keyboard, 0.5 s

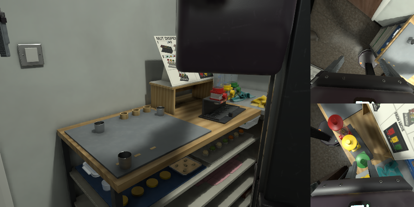R 441 95 1185, -24 97 -7, -31 0 95, 31. L -365 24 437, 0 100 0, 34 0 94, 110. Base. Camera 411, 0 30 96, 100 1 0

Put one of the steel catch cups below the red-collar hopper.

R> a3 w2 L> a3 f1 w2 B -16 7 -2.1
